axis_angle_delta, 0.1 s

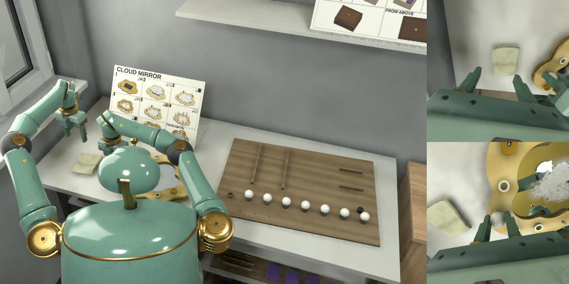R 587 112 65, 0 0 -100, -48 -88 0, 29. L 675 270 141, 0 -1 -100, -46 -89 1, 70. Base. Camera -585 -162 1163, 76 -7 -65, -7 -100 2

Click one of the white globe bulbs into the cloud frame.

right position: 0.0 -0.1 0.0; rotation: -0.97 0.23 0.01 0.5; gripper: 4.4
left position: 0.0 0.0 0.0
base: 0.0 0.0 0.0
